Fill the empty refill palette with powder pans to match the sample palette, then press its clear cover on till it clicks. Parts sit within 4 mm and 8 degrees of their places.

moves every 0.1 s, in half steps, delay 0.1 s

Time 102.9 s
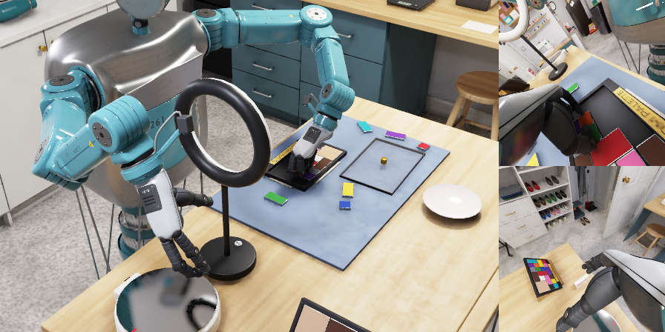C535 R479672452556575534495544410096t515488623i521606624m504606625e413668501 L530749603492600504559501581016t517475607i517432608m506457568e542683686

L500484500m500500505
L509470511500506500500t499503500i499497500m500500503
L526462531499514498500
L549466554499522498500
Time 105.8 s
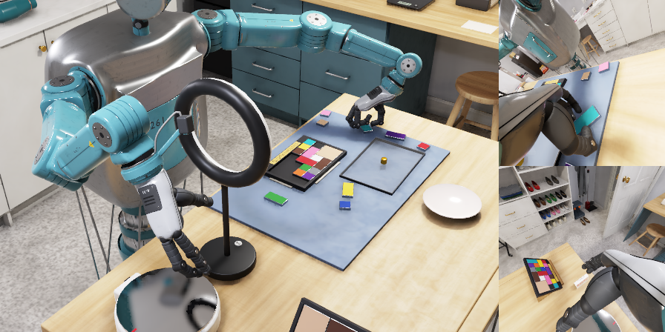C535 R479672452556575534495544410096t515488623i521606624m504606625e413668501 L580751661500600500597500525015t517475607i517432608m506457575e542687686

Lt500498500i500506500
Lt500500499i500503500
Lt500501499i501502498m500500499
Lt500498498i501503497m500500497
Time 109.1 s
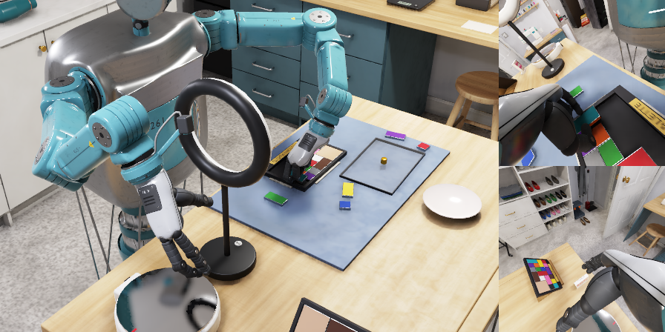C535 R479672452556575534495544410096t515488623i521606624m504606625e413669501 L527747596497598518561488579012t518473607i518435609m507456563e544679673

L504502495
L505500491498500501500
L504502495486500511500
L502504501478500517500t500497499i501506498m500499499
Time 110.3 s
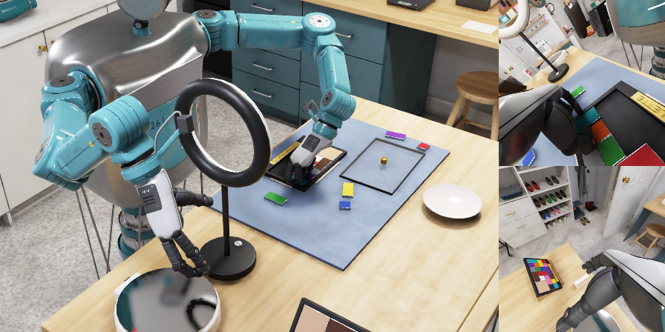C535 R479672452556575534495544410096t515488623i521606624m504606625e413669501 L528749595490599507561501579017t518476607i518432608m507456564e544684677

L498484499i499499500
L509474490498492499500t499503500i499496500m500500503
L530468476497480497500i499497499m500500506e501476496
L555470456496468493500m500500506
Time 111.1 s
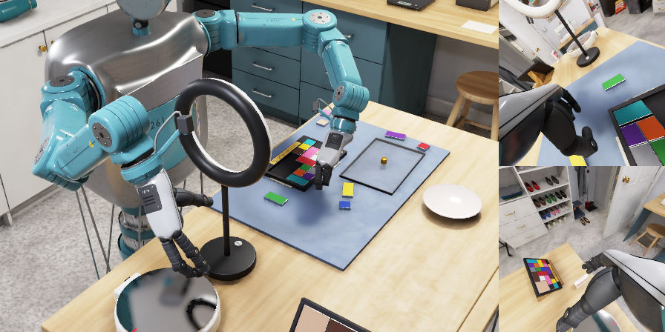C535 R479672452556576534495544410096t515488623i521606624m504606625e413669501 L547742578495600501530500595021t517478606i517428608m507456573e544679668

L560524447498464491500e495498453
L539528466498472493500m500500501
L517518484
L504508495
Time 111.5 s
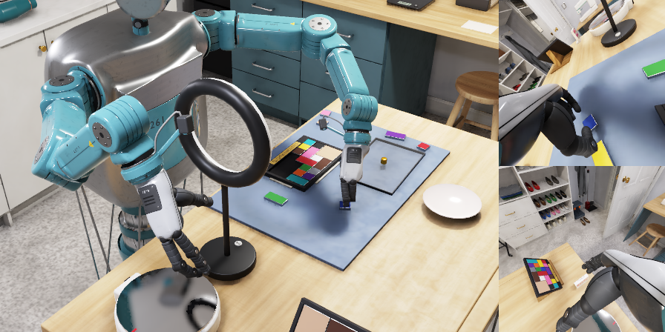C535 R479672452556575534495544410096t515488623i521606624m504606625e413668501 L556746570499600500511500599021t517478606i517428608m507456574e543680661

hold
hold
hold
L499510502
L499518502500498500500
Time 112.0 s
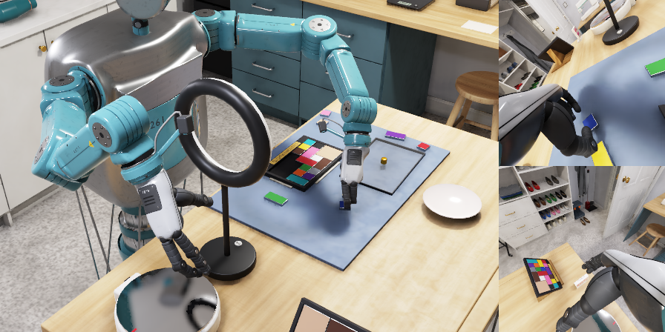C535 R479672452556575534495544410096t515488623i521606624m504606625e413668501 L556747570500600500511500599021t517478606i517428608m507456574e543680660

L500522500
L501518498t500498500i500503500
L501510498t500495500i501505500
L502504501
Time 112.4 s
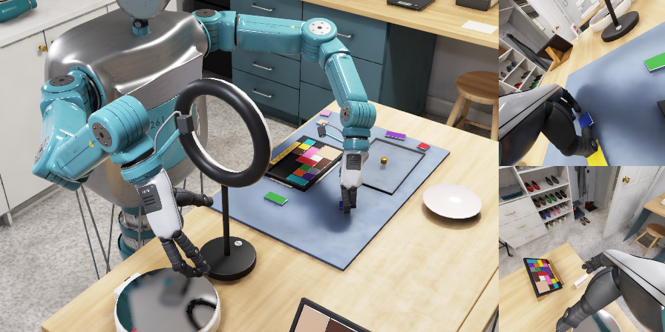C535 R479672452556575534495544410096t515488623i521606624m504606625e413668501 L556751570499600500510500599019t517477606i517429608m507456574e543682660

Li501505500
Li500505500
Lt500498500i500505500
Lt500502500i500501500
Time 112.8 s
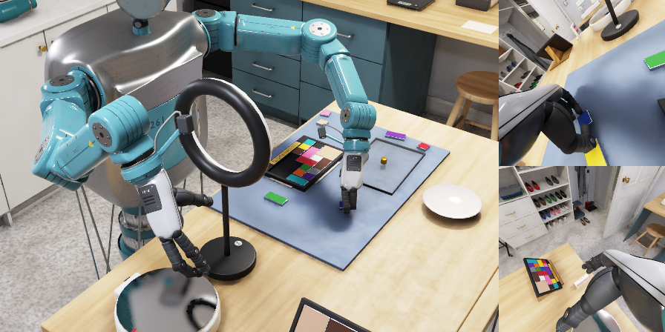C535 R479672452556575534495544410096t515488623i521606624m504606625e413668501 L556751570500600500510500599013t517473606i517435608m507456574e543682660

Lt500499499i500502499m500500499
L500496500t500497499i501504498m500500497
L498488501t500494498i501506497
L490470514500506500500m500500497
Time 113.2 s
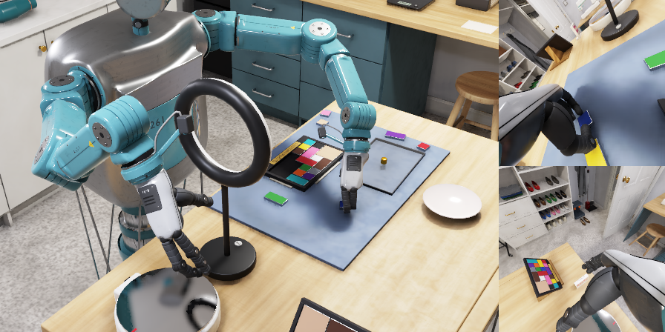C535 R479672452556575534495544410096t515488623i521606624m504606625e413668501 L556750570500600500510500599013t517474607i518435608m507456573e543682660

L475454534501516502500i501507497m500500497
L460452559503526505500m500500497
L445466580502530507500m500500497e502484576
L437484592502532509500e498492583
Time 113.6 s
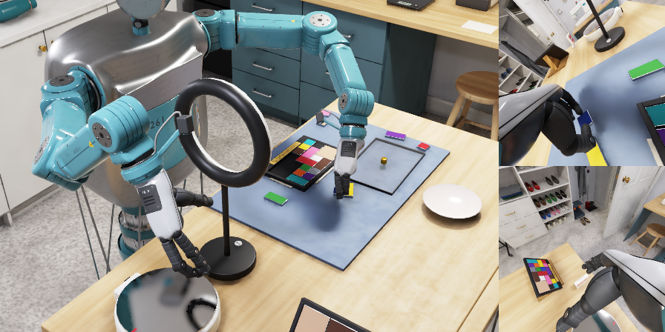C535 R479672452556575534495544410096t515488623i521606624m504606625e413668501 L549742579498600501523500597012t517473607i517435608m507456569e544678672

L436496596503534509500m500500497e493502579
L436500596503534509500e489506572
L432502595504534507500e486506569
L435508585504532507500m500500497e486508561
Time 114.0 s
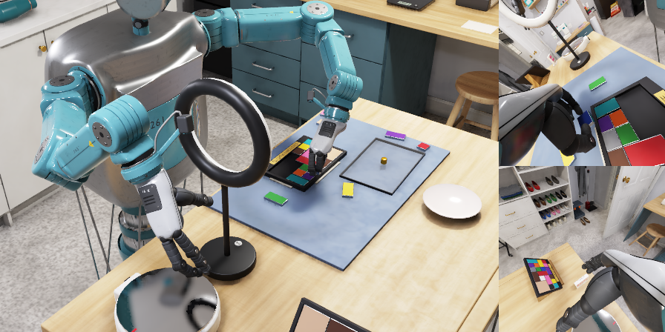C535 R479671452556575534495544410096t515488623i521606624m504606625e413668501 L538741597494600503543500590012t517473607i517435608m507456566e543678684

L444522569504530507500e489510543
L462526545505522506500e494512521
L483518522503512503500t500495497m500499499
hold
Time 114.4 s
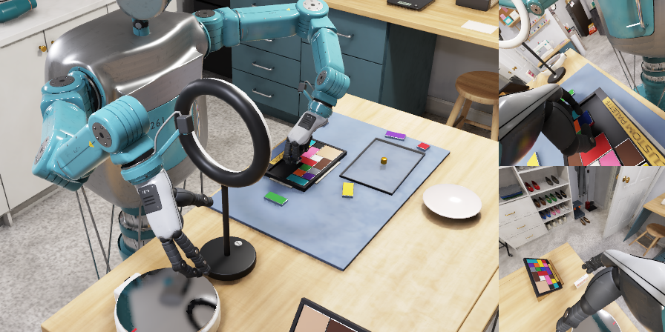C535 R479671452556575534495544410096t515488623i521606624m504606625e413668501 L526744612491599507561500579012t517473607i517435608m507456563e540680694

hold
hold
L502510501495498494500
L501520502491498487500
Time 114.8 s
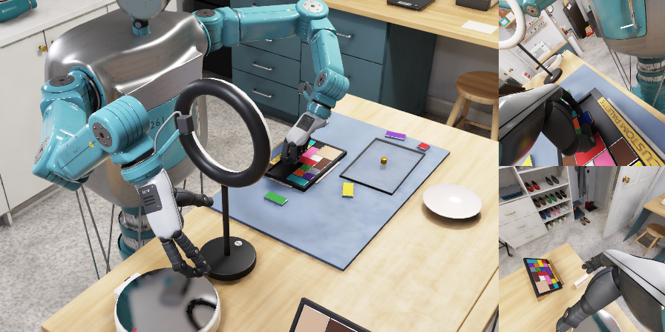C535 R479672452556575534495544410096t515488623i521606624m504606625e413668501 L526745612491599507561500579013t518473607i517435608m507455563e540681695

L505520504493500489500
L510512503t500496498i501505498
L510506501t500499499i500502499
L504504501t500501500i500499500
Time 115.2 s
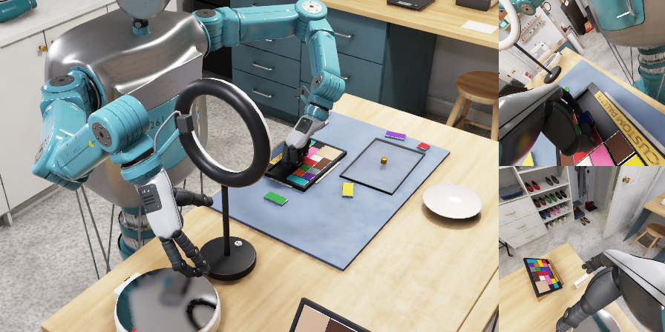C535 R479672452556575534495544410096t515488623i521606624m504606625e413668501 L528749612497600503561500579013t518473607i517435608m507455563e539682696

Lt500502500
Lt500503500i500498500
Lt500502500i500497500m500501503
Lt499500500m500501507
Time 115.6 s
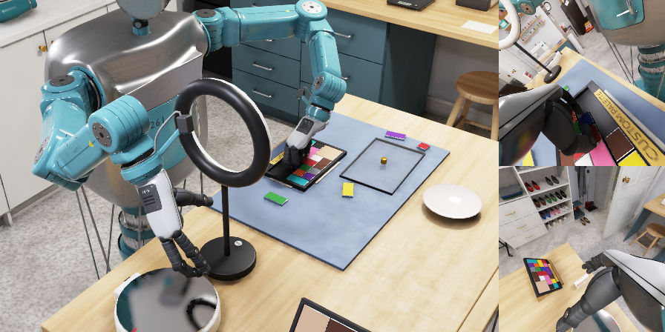C535 R479672452556575534495544410096t515488623i521606624m504606625e413668501 L528749613497600503561500579016t518475607i517434608m507455563e539682696

Lm500502507
L502494501m500501507
L502484501m500500505
L514474508499498498500t500503500i500497500
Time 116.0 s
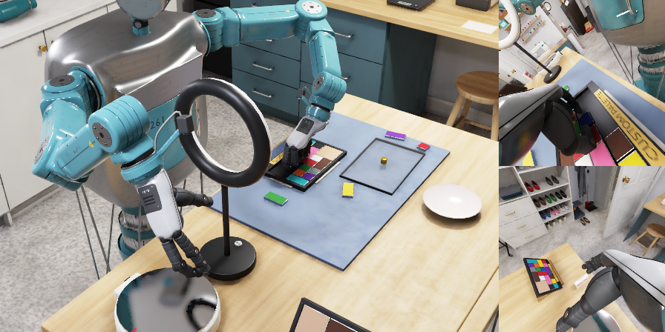C535 R479672452556575534495544410096t515488623i521606624m504606625e413668501 L528748613497600503561500579015t517475607i517432608m507457571e539681697

L537466522497494495500i499497500
L566468536494492492500
L592480548494490492500
L607492555494490492500m500500501e484496533
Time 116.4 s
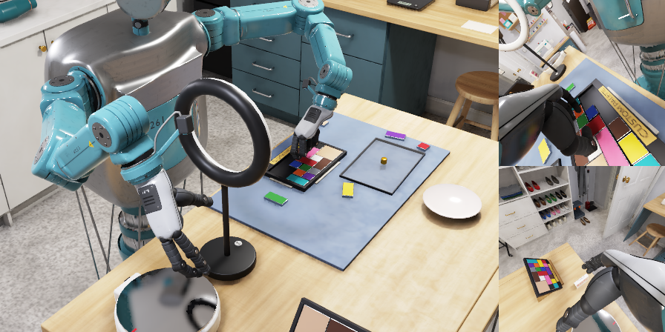C535 R479672452556575534495544410096t515488623i521606624m504606625e413668501 L538742618501600499557500582020t517478607i517429608m507457574e536680704

L612498558494490492500e489496522
L614498559495490490500
L614496557497490491500
L613496556497490491500
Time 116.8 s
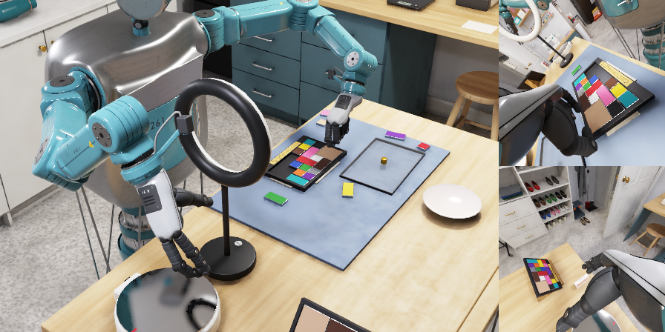C535 R479672452556575534495544410096t515488623i521606624m504606625e413669501 L562741630507600495551501586020t517478607i517429608m507457574e534680708

L611496556495490490500
L613500556495490490500
L615504555497490489500e518504461
L603514547497490489500e520506454
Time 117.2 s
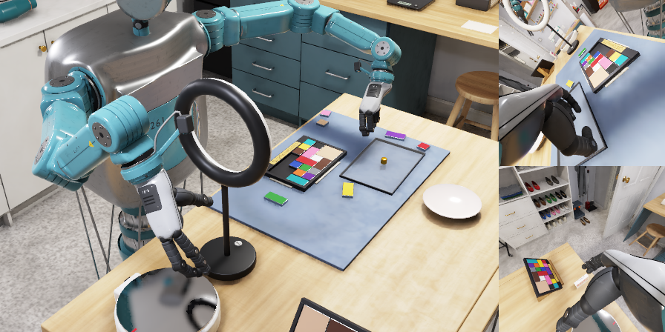C535 R479671452556575534495544410096t515488623i521606624m504606625e413668501 L586741642513599492545501589020t517478607i517429608m507457574e537681703

L582524539497490489500
L553528526
L524518511501496496500
L506508500
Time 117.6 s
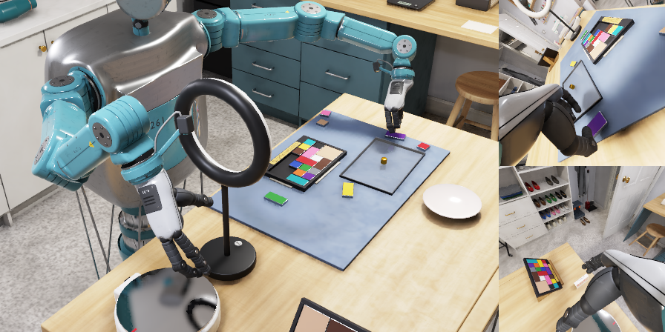C535 R479672452556575534495544410096t515488623i521606624m504606625e413668501 L601745649519598491540501592020t517478607i517429608m507457574e540684695

hold
L498502499
hold
hold
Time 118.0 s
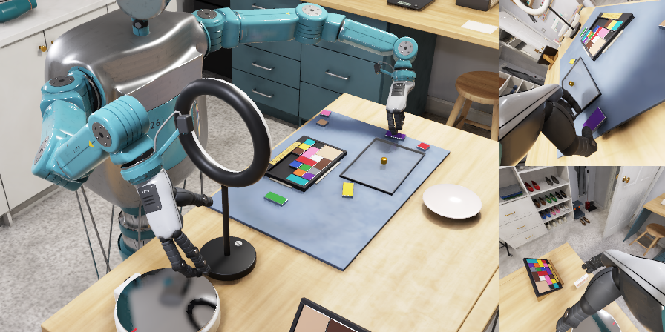C535 R479672452556575534495544410096t515488623i521606624m504606625e413668501 L601745649520598491539500592020t517478607i517429608m507457574e540684696

L499512502
L499522502
L498524501
L498518499t500497500i500503500
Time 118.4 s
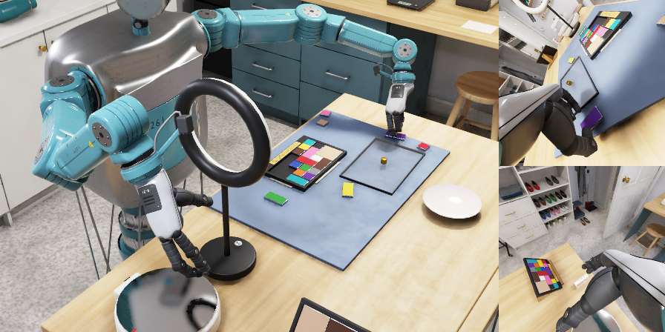C535 R479672452556575534495544410096t515488623i521606624m504606625e413668501 L601748650520598491539500592020t517478607i517429608m507457574e540685695

L500512500t500495500i501506500
L500508500
Li501506500
Lt500503500i501506500
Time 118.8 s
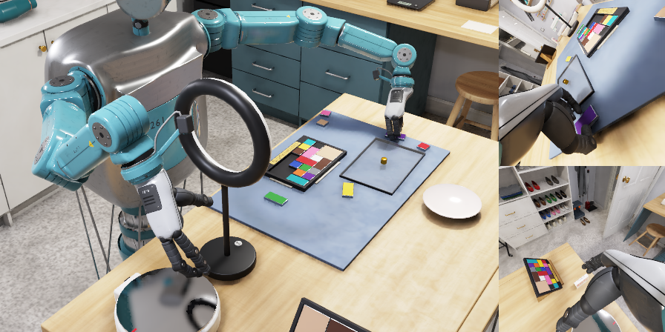C535 R479672452556575534495544410096t515488623i521606624m504606625e413668501 L601751650520598491539500592014t517474607i517433608m507457574e540687695

Li500503500
Lt500500499i500502499m500500499
Lt500494498i500504497m500500497
L500496500t501492498i501505497
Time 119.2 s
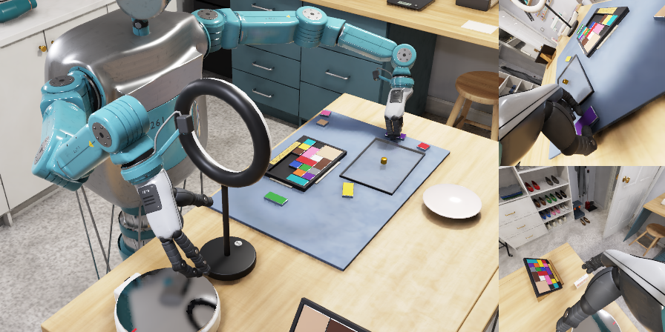C535 R479672452556575534495544410096t515488623i521606624m504606625e413668501 L601751650520598491539500592014t517476607i518437608m507457574e540687695

L499492502i501506497m500500497
L499484502m500500497
L499478502t499495497m500500497
L500480500m500500497
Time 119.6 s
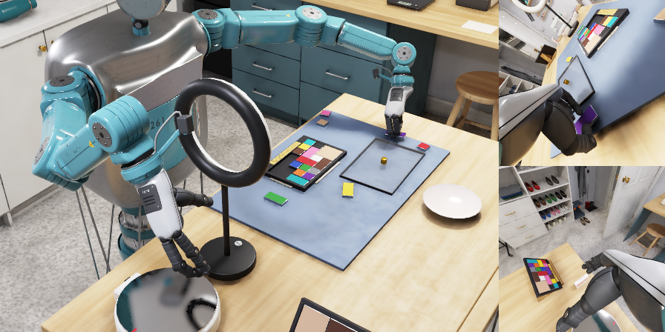C535 R479672452556575534495544410096t515488623i521606624m504606625e413668501 L601748650520598492539500592012t518474608i518436608m507457570e539685696

hold
L500496500m500500497
hold
Lm500500497
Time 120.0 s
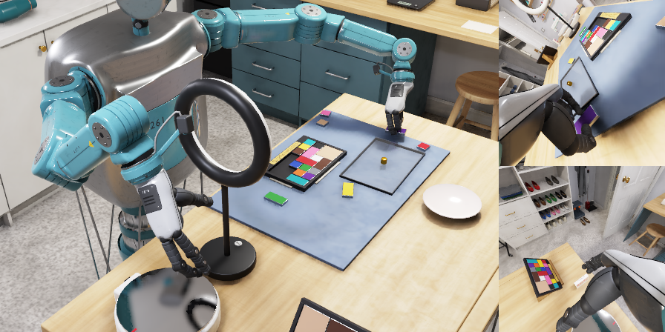C535 R479672452556575534495544410096t515488623i521606624m504606625e413668501 L601746650520598491539500592012t518473607i517436608m507457567e539685696

L496498499500504500500
L478482491502522501500
L453466482506542502500m500499498
L426470469507554504500e499478504
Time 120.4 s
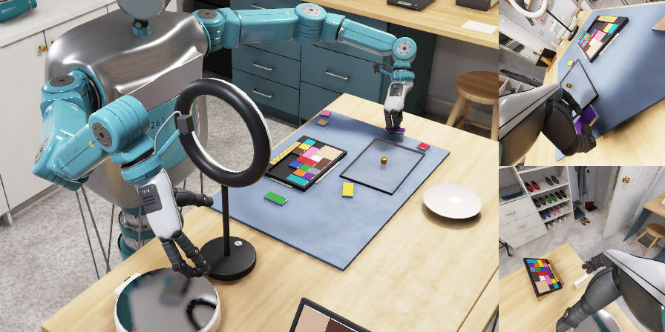C535 R479672452556575534495544410096t515488623i521606624m504606625e413668501 L599745649519598491545500589012t518473607i517436608m507457565e539684696

L407484462507562504500e498480506
L400494458508566502500
L400498456510566501500
L397500453510564501500
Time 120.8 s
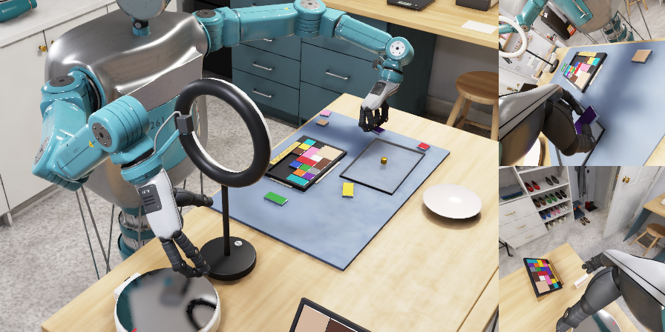C535 R479672452556575534495544410096t515488623i521606624m504606625e413669501 L581741642514598489578496562013t518473607i517436608m507456563e539680698

L393502453508566500500
L391502459508566500500e506492481
L392502462509564498500e508490473
L395500460507564496500e511492462
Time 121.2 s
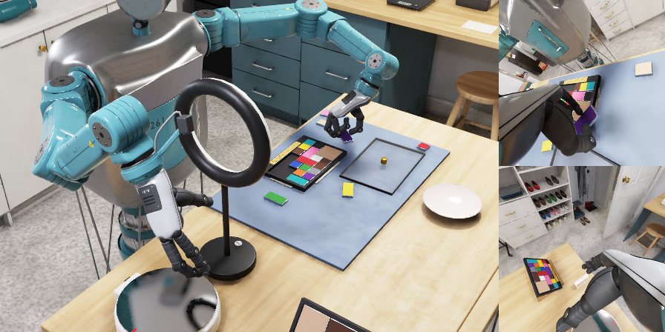C535 R479672452556575534495544410096t515488623i521606624m504606625e413668501 L556741632509599491599492513013t518473607i517436608m507456563e541679693

L396502457507564496500e513496450
L397506455506564495500e514498438
L400512458506564495500e513500429
L416518467506560495500e510504432
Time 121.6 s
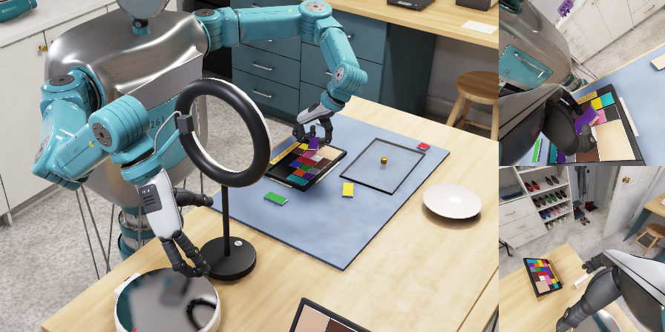C535 R479672452556575534495544410096t515488623i521606624m504606625e413668501 L534742623510599491593488466013t518473607i517436608m507456563e543678681

L438522477503552497500e506506439
L465518490501530498500
L488510497
hold
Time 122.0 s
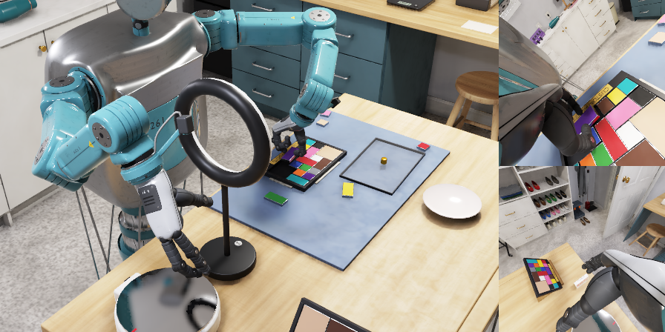C535 R479672452556575534495544410096t515488623i521606624m504606625e413669501 L523746619510599490578486439013t518473607i517436608m507456563e544679673

L500500500500500500500
L500500500
hold
hold
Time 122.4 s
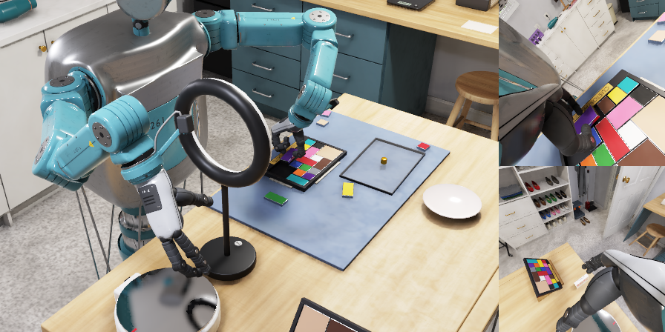C535 R479672452556575534495544410096t515488623i521606624m504606625e413669501 L523746619510599490578486439013t518473607i517436608m507456563e544679672

L502506501491504508500
L500512500483506514500
L501510502486504511500
L501504502
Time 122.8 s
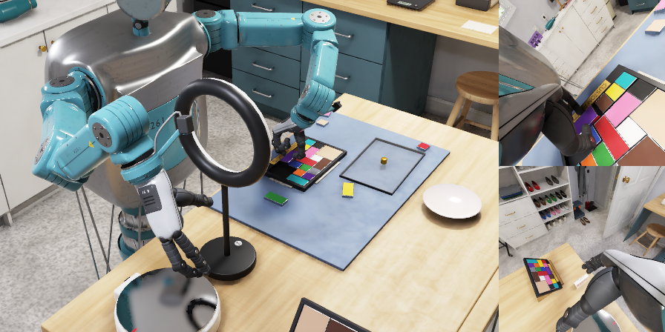C535 R479672452556575534495544410096t515488623i521606624m504606625e413669501 L523747618503599483578487438013t518473607i517436608m507456563e544681675

L503502505498500501500
L503502509501500502500
L504504507509500511500
L504506501517500522500t498497498i501506497
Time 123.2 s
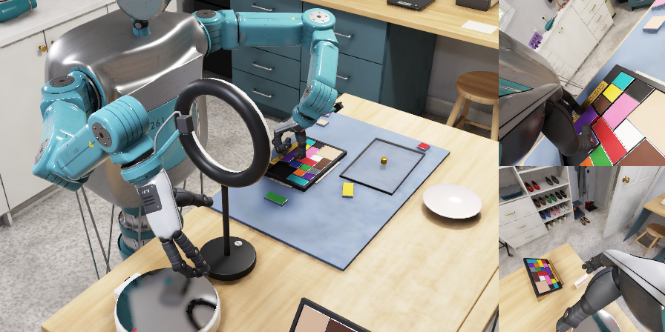C535 R479671452556575534495544410096t515488623i521606624m504606625e413669501 L524748620499599484578491438013t518473607i517436608m507456563e544682677

L501506496512500516500t499499499i500502499
L501504498505500506500t500501500i500499500
Lt501502500
L499500502500500500500t501503500i500498500
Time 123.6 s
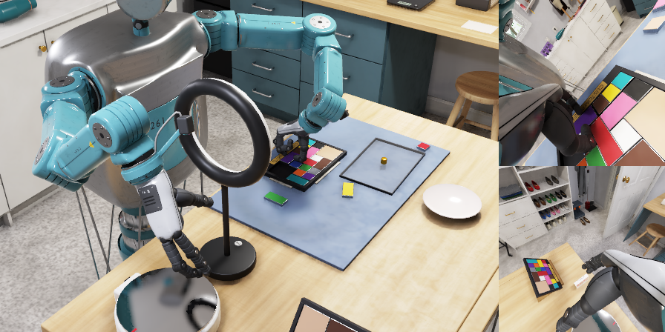C535 R479672452556575534495544410096t515488623i521606624m504606625e413669501 L523749620492599490578500438014t517474607i517435608m507456563e544684674

Lt500503500i500497500
Lt500501500i500497500
Li500497500
L500496500i500499500
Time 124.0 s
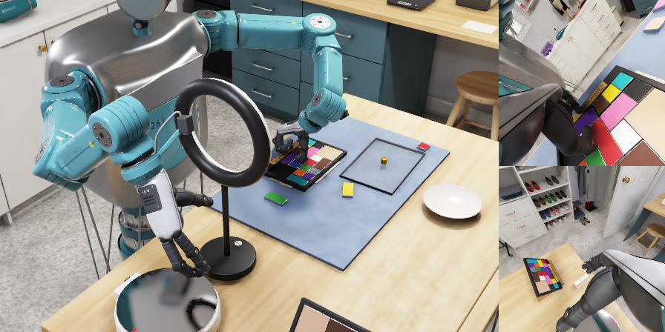C535 R479672452556575534495544410096t515488623i521606624m504606625e413669501 L523749620492599490578500438017t518476607i517432608m507456563e544684674

L502486499
L511472491498494501500t499502500i499496500m500501504
L526462476494484505500m500501507
L547468455489476507500t499502499i499497499m500501508e500488485
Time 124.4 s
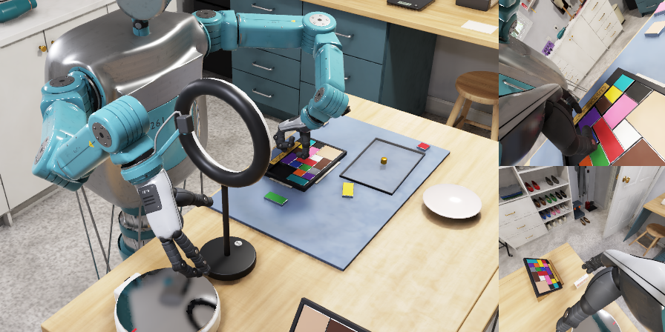C535 R479672452556575534495544410096t515488623i521606624m504606625e413669501 L525745619491599488580500440019t517477607i517430608m507456565e544683674

L565484436487472509500m500500506e500496471
L577494425485470508500m500500505e499506454
L582498420483470508500e498514443
L582500420484470506500e494514438
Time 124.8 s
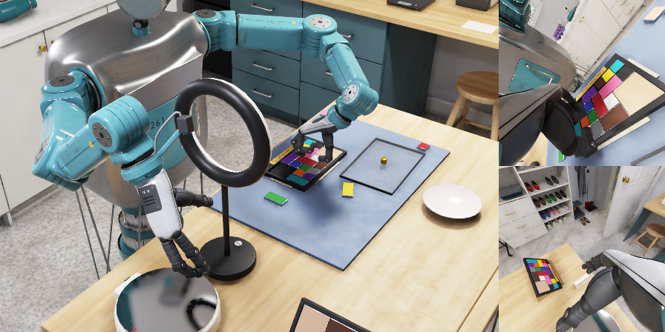C535 R479672452556575534495544410096t515488623i521606624m504606625e413668501 L541741602488596475592501460021t517478606i517428607m507457573e544683665

L581508426484468504500e491518433
L571516436482470503500e487520440
L555528448485472502500
L536528465487480500500
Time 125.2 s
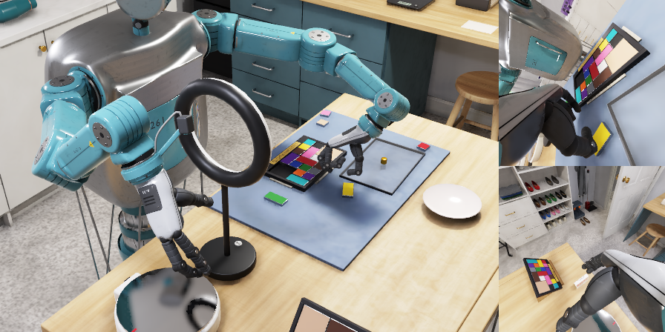C535 R479672452556575534495544410096t515488623i521606624m504606625e413668501 L556744588491592463598501480021t517478606i517428607m507457574e541687652

L518518482494490498500
hold
L500502500
hold
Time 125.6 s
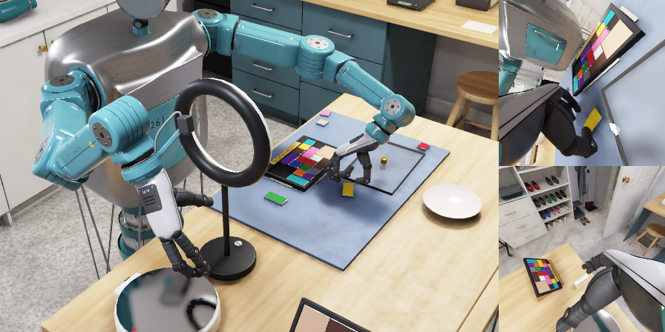C535 R479672452556575534495544410096t515488623i521606624m504606625e413668501 L558746586494591460599500485021t517478606i517428607m507457574e540689649

hold
hold
L500512500
L501522498
L501522498
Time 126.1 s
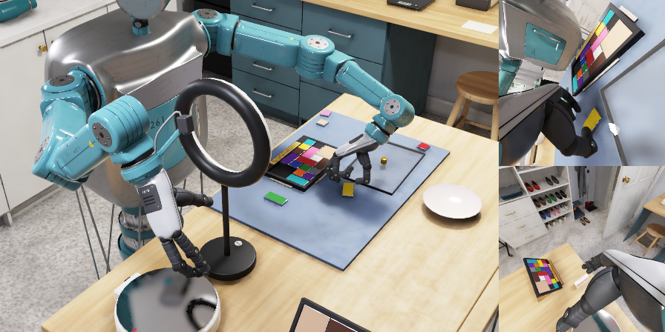C535 R479672452556575534495544410096t515488623i521606624m504606625e413668501 L558748586494591460599500485021t517478606i517428607m507457574e540690649

L501518498t500497500i500503500
Lt501495500i501505500
L500506500
Li501505500
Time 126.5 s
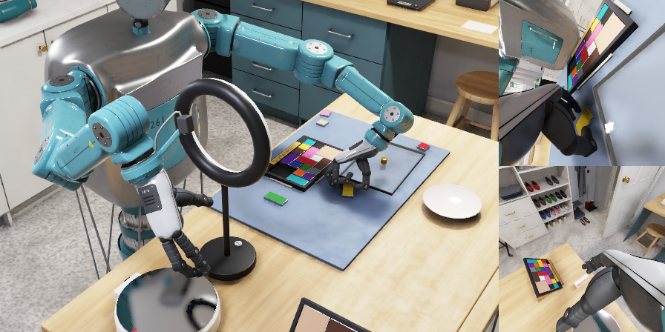C535 R479672452556575534495544410096t515488623i521606624m504606625e413668501 L558751586494591460599500485016t517475606i517432607m507457574e539691648

Lt500498500i500505500
hold
Lt500502500i500501500
Lt500499499i500502499m500500499
L502496499t500497498i501503498m500500497
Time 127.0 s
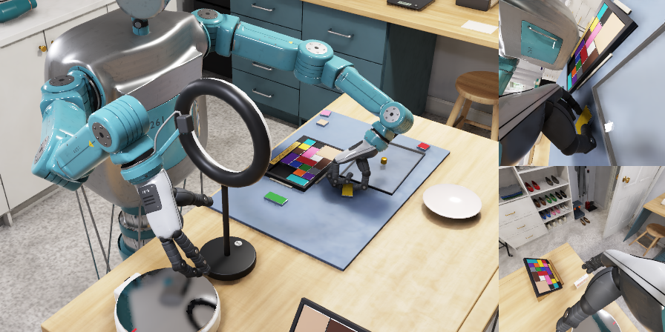C535 R479672452556575534495544410096t515488623i521606624m504606625e413668501 L558751586494591460599500485013t517474606i517435608m507457574e539691648

L501488498t500498499i500502499
L488470507502506501500t500496499i501504499m500500497
L465452521509518498500i501506498m500500497
L435450535516530496500t500498499i501504498m500500497e516460544
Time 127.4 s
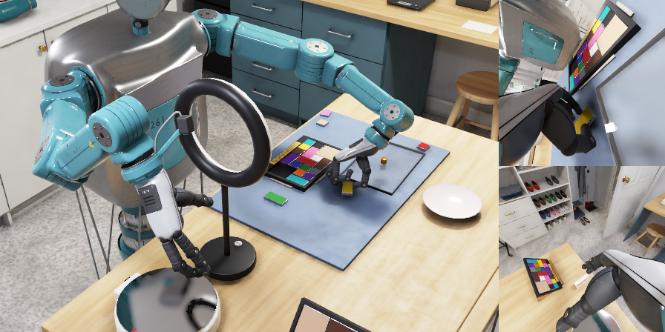C535 R479672452556575534495544410096t515488623i521606624m504606625e413668501 L557748586493592461599500483012t517473606i517435608m507457571e540690649

L407466547518536495500i500504499m500500497e516464553
L388484554520538496500m500500497e511474553
L382496559519538493500t500497498i501505498e508482538
L393508552519538493500t500496498i501506497m500500497e503490520
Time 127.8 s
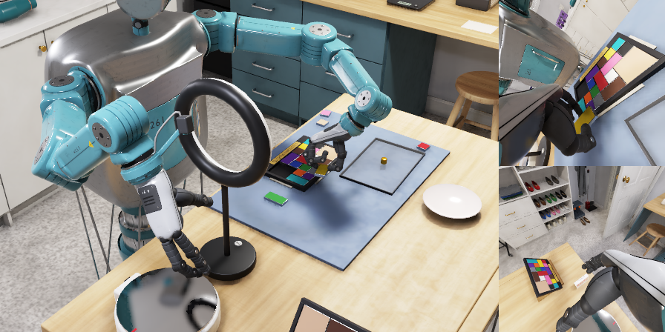C535 R479672452556575534495544410096t515488623i521606624m504606625e413668501 L540741596490596474592499460012t518473607i517435608m507457567e543683660

L413520539517534492500m500499498e499500496
L443526523512526495500i501507497m500499498e498506485
L474518511507512498500t499495498m500499498
L493510504t499497498i501505497
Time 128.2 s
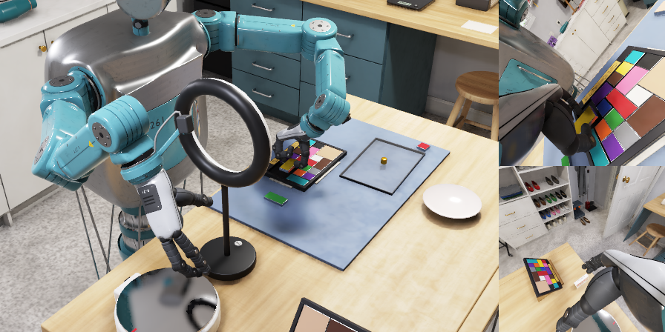C535 R479672452556575534495544410096t515488623i521606624m504606625e413668501 L521745605491599487579499439012t518473607i517435608m507456564e543682660

Lt499499499i501504498m500499500
Lm500500502
Lm500500503
hold
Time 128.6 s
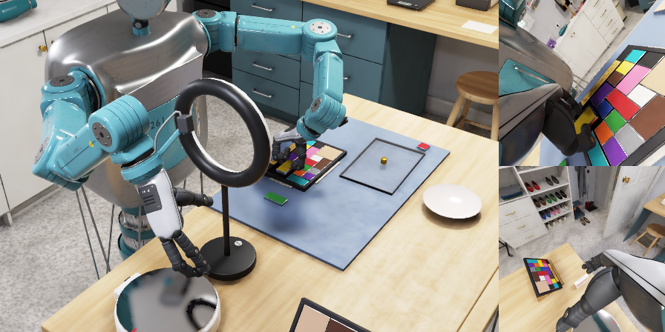C535 R479672452556575534495544410096t515488623i521606624m504606625e413668501 L521745605491599488579500439013t517473607i518435608m507455564e543682660

hold
L500508500503500497500
L500516500506500495500
L503514497506500495500
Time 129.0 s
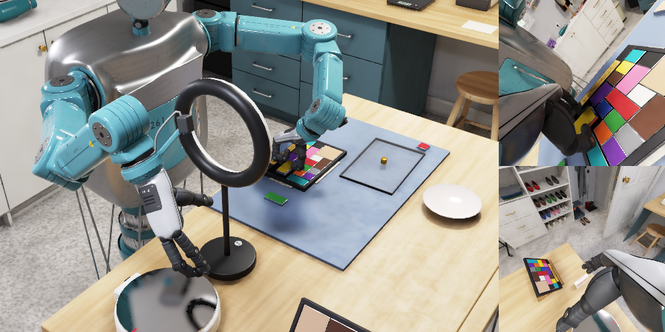C535 R479672452556575534495544410096t515488623i521606624m504606625e413668501 L521747605493599490579500439013t517473607i518435608m507455566e543683659

L504508495502498499500
L503504497494500505500
L502506499489500507500i500503499
L502506501490500505500t500499500i500501500
